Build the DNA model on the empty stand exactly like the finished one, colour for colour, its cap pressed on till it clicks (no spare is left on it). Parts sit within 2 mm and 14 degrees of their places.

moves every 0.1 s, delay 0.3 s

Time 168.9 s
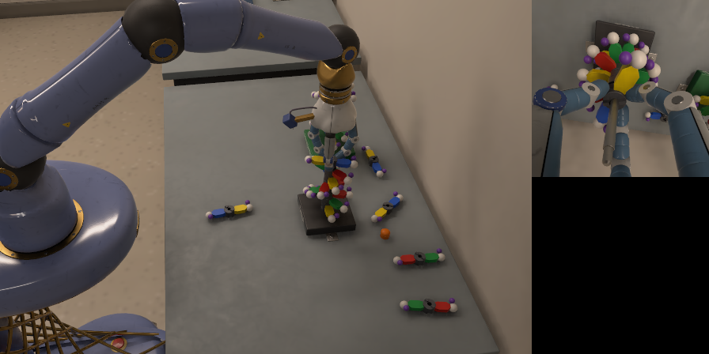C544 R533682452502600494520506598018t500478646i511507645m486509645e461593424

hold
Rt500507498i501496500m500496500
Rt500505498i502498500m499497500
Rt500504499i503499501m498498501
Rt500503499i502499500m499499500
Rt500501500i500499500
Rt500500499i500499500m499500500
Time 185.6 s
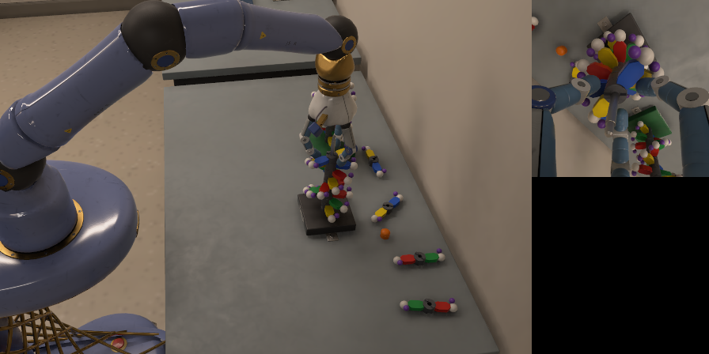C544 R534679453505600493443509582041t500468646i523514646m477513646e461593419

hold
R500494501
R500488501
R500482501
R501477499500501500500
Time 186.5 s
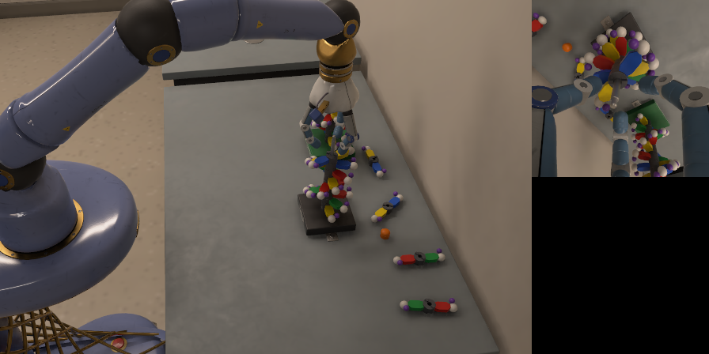C544 R534670453505600493444508582043t500470646i526515646m475515646e460591420

R502491456503515502500
R504501453502515501500t500497500i503501500m497502500
R503509455501514501500t500496500i504502500m496502500
R503514456500514501500
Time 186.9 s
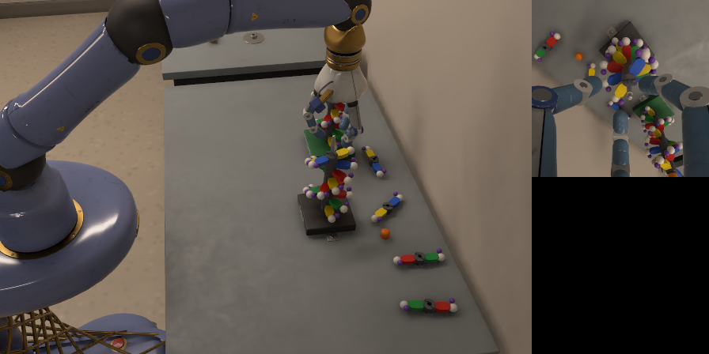C544 R535659443502600496455504589043t500470646i526515646m475515646e458589416

R503517455500512501500
R503518455500510500500
R503519456500509500500
R503520457500509500500
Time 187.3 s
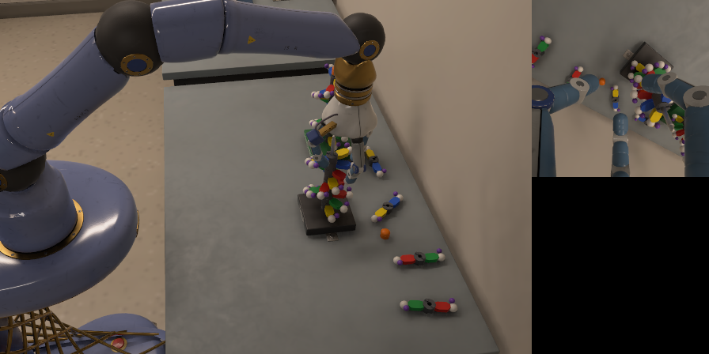C544 R536664424500600498475503597051t500466646i529517646m471517646e457588407

R503521459499509500500e503508480
R502522460499508500500
R503523461500507499500
R504525462500507499500
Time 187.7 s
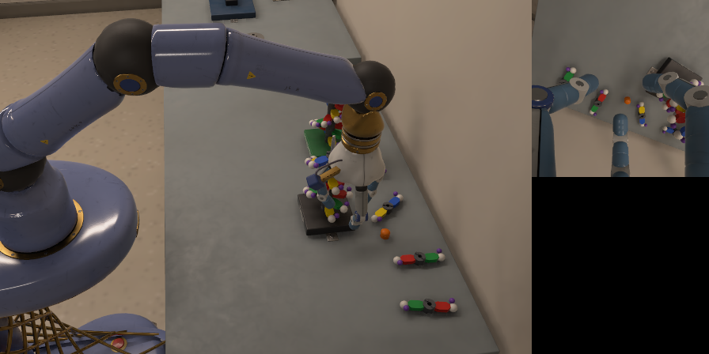C544 R537672405500600498488502599052t500466646i530517646m471517646e457590399

R503525462500506500500
R502525462499505500500
R503525464499504500500
R504524468500503500500
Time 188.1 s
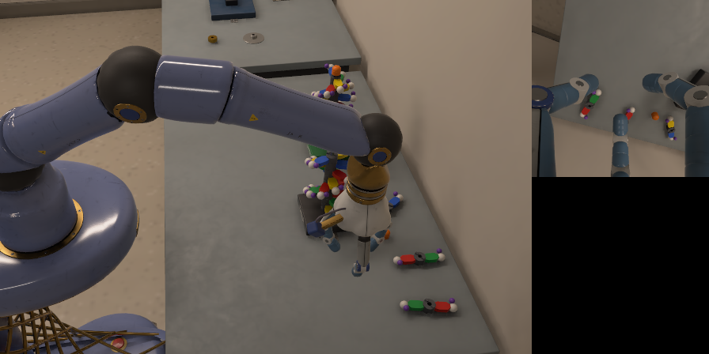C544 R538683388500600498499502600052t500466646i530517646m471517646e459595391

R503522474500502499500
R502519479499502499500
R502513485
R501510489
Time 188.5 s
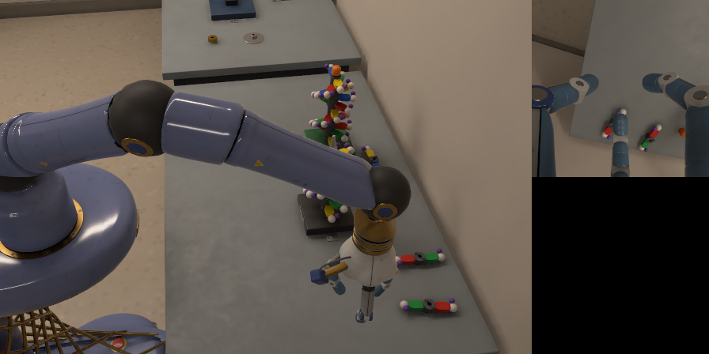C544 R539694373499600498505502600052t500466646i530517646m471517646e462603385

R500505494
hold
hold
hold
